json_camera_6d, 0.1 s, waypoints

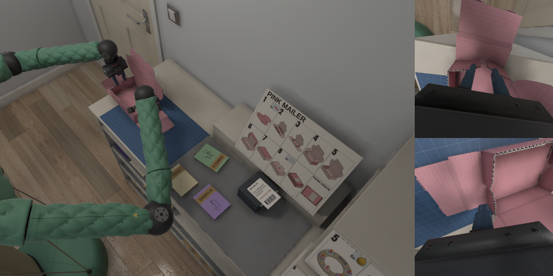R -259 -140 1505, -2 16 99, -68 -72 11, 0. L -445 -295 1626, 5 53 85, 76 -57 31, 35. Base. Camera 1253, 0 -56 -83
{"right": {"position": [-0.259, -0.140, 1.505], "rotation": [-0.729, 0.673, -0.122, -0.684, -0.721, 0.107], "gripper": 0.000}, "left": {"position": [-0.445, -0.295, 1.626], "rotation": [-0.648, -0.630, 0.427, 0.760, -0.571, 0.311], "gripper": 0.035}, "base": [0.000, 0.000, 0.000]}

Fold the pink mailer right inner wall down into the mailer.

{"right": {"position": [-0.211, -0.082, 1.474], "rotation": [-0.763, 0.548, -0.343, -0.644, -0.690, 0.330], "gripper": 0.000}, "left": {"position": [-0.446, -0.293, 1.631], "rotation": [-0.648, -0.632, 0.425, 0.760, -0.565, 0.321], "gripper": 0.036}, "base": [0.000, 0.000, -0.002]}
